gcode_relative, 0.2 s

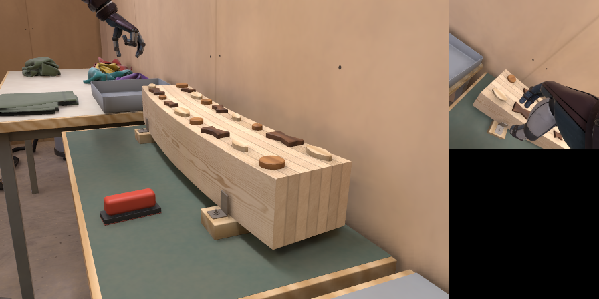R 575 -230 1020, -2 0 -100, 68 -73 -1, 40, tips 12 13 105, 20 66 105, 6 66 105, -8 33 56, -18 32 50. Base. Camera -355 -1117 1126, 82 48 -31, 51 -86 1

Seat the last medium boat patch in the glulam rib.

M2
